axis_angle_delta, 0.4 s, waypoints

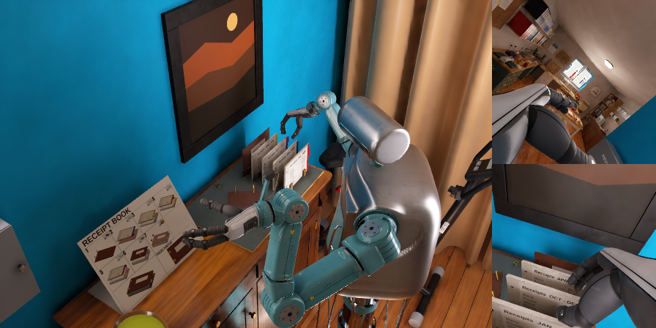R 309 -578 220, 30 35 -89, 82 -57 6, 37, tips 15 21 124, 21 72 125, 4 73 126. L 465 407 611, 99 -12 0, -12 -99 0, 96, tips 15 12 123, 21 -106 124, 4 -106 125. Base. Camera 229 1176 1339, 12 -80 -59, -99 -13 -3

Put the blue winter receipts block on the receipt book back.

right position: -3.2 -2.7 -1.6; rotation: -0.06 0.28 0.96 7.3; gripper: 3.7; thumb: 0.0 -0.1 0.0; index: 0.0 0.0 0.0; middle: 0.0 0.0 0.0
left position: 0.0 0.0 0.0; rotation: -0.19 0.43 0.88 0.1
base: 0.0 0.0 0.0
